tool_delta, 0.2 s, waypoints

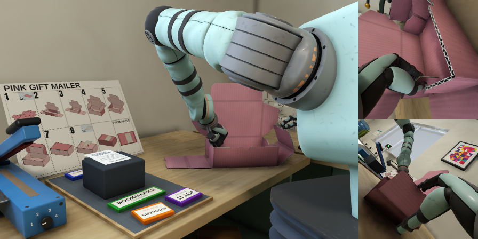R 392 233 1005, -78 62 2, -62 -78 -5, 81, tips 13 -10 103, 18 86 105, 3 89 105. L 123 276 1002, -18 90 40, -84 7 -53, 0, tips 14 -34 104, 18 -43 106, 4 -44 104. Base. Camera 1118, 0 17 98, 100 -1 0

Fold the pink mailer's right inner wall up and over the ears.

R500506514498499499500t501500500i500503498m500500500 L500501504500501500500t507471483i497522488m500507497 B500500500
